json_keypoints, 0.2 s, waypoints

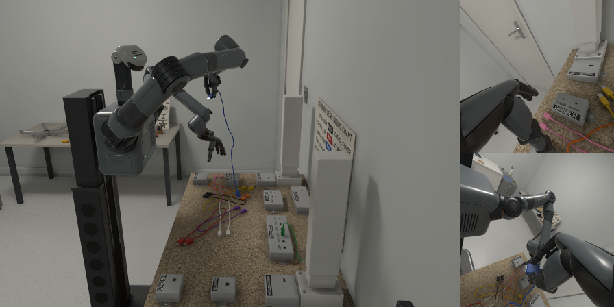R 379 111 534, 2 6 -100, -51 86 4, 6, tips 17 30 123, 25 60 125, 6 45 63, -14 43 57. L 370 412 148, 10 -6 -99, -56 -83 -1, 96, tips 17 13 122, 29 -106 123, 6 -107 125, -18 -107 121. Base. Camera 497 -1399 808, -3 94 -34, 100 3 0
{"right": {"points": [376.6, 103.8, 654.0, 385.6, 100.1, 533.6, 372.2, 122.4, 534.8], "thumb": [17.4, 30.0, 123.0], "index": [24.7, 59.9, 124.7], "middle": [5.6, 45.3, 63.2], "ring": [-13.6, 43.1, 56.5]}, "left": {"points": [358.6, 418.5, 266.9, 337.8, 363.4, 147.3, 402.4, 459.7, 148.0], "thumb": [16.8, 12.6, 122.0], "index": [29.1, -106.0, 123.5], "middle": [5.6, -106.9, 124.6], "ring": [-18.0, -107.0, 121.0]}, "base": [0.0, 0.0, 0.000]}

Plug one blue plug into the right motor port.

{"right": {"points": [374.2, 103.7, 653.9, 381.6, 103.0, 533.7, 368.8, 118.4, 534.5], "thumb": [21.1, 45.4, 118.1], "index": [23.7, 44.9, 118.7], "middle": [5.6, 45.2, 63.2], "ring": [-13.6, 43.0, 56.6]}, "left": {"points": [358.5, 418.5, 266.9, 337.7, 363.4, 147.3, 402.3, 459.7, 148.0]}}
